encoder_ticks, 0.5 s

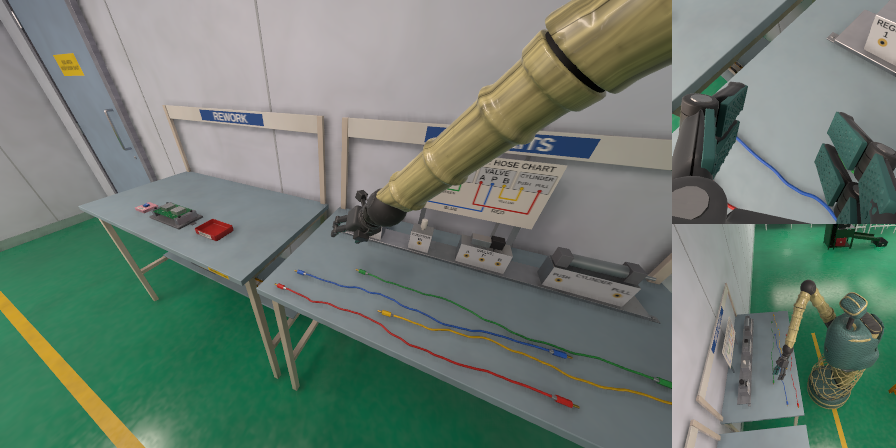R joints 150 0 33 118 14 6 -4, 698 151 201, 50 49 -71, 33 -87 -36, 70. Torso joints 580. Base. Camera 136 24 600, 81 24 -54, 28 -96 0
3758,2050,2425,3386,2207,2115,2000,70,580,0,0,2048

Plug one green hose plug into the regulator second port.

3737,1990,2372,3336,2013,1971,1808,62,580,0,0,2048
